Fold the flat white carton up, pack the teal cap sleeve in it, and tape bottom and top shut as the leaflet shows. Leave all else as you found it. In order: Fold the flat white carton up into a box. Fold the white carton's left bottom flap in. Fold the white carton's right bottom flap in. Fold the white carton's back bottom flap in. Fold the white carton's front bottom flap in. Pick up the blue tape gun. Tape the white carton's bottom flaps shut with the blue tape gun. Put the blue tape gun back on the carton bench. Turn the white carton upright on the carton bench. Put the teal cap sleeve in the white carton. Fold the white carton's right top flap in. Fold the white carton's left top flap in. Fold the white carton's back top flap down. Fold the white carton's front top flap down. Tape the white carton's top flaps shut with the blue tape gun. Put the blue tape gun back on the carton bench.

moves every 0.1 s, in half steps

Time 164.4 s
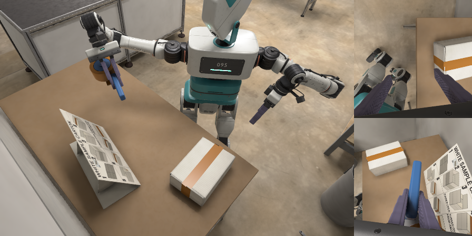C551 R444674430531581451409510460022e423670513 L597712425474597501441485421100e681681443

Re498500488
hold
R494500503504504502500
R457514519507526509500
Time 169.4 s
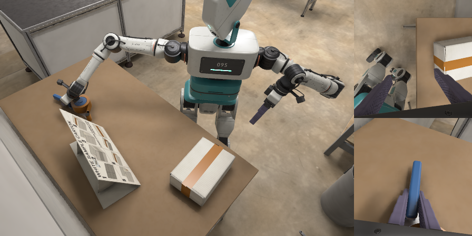C551 R335768487442575531545497589022e422674511 L597713425474597501441485421100e681681443

R502502500500500500540
R500502500500500500540
R500502500500500500540
R500502498500500500523
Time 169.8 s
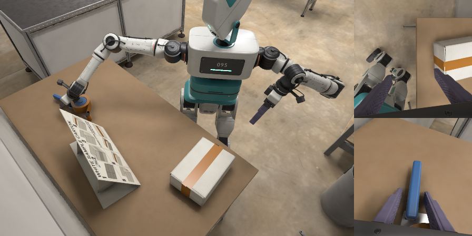C551 R335769487442575532545497589062e422674511 L597713425474597501441485421100e681681443

hold
R500500500
hold
hold
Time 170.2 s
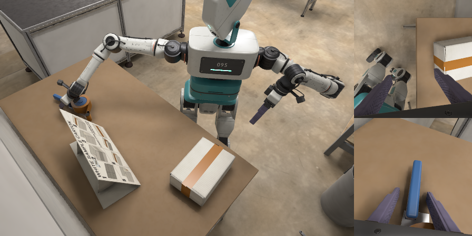C551 R335769487442575532545497589064e422674511 L597713425474597501441485421100e681681443

R502496500
R506474497
R513450492
R517436490e509488539
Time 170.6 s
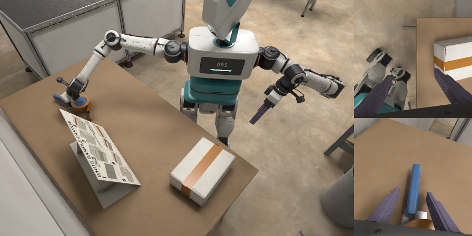C551 R337761486442575532545497589064e423672514 L597713425474597501441485421100e681681443

R522432489
R524428485
R524424485
R526422485
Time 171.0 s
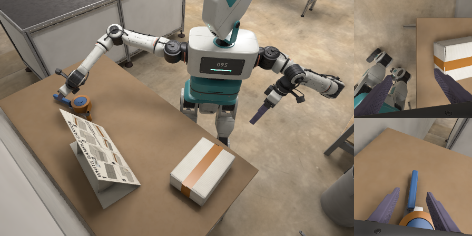C551 R342745483442575531545497589064e425669522 L597713425474597501441485421100e681681443

R526420485
R526420485
R524426487e506498515
R515456494
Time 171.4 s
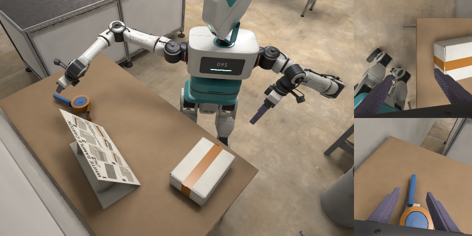C551 R348728480442575531545498589064e427667526 L597713425474597501441485421100e681681443

R504486499
hold
hold
hold
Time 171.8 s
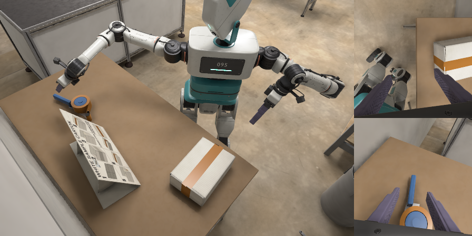C551 R348727480442575532545497589064e427667527 L597713425474597501441485421100e681681443

hold
R498502500
hold
hold
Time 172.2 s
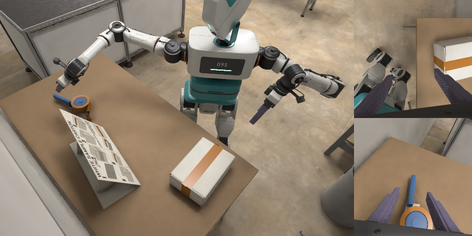C551 R348728480442575532545497589064e427667526 L597713425474597501441485421100e681681443

hold
hold
hold
hold
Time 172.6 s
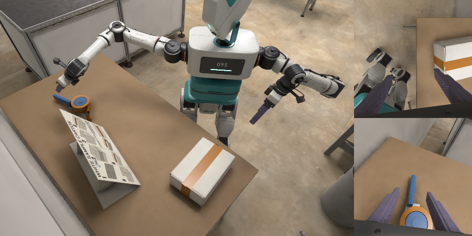C551 R348728480442575532545497589064e427667526 L597713425474597501441485421100e681681443

done
